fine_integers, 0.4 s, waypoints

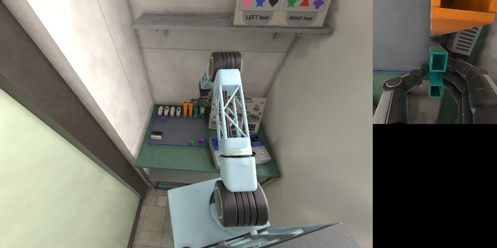R 837 -144 79, 4 -2 -100, 96 -27 5, 34, tips 0 -30 176, 30 27 178, 0 27 178, -30 27 178. Base. Camera 15 186 952, 62 -14 -77, -22 -98 0
83700,-14386,7933,24665,18787,383,3355,0,-2970,17581,3034,2739,17826,0,2715,17822,-3034,2730,17844,0,0,0

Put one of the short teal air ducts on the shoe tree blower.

83695,-14397,7986,24832,18737,428,1713,0,-2070,17581,3034,2800,17856,0,1909,17887,-3034,2766,17853,2,-2,5
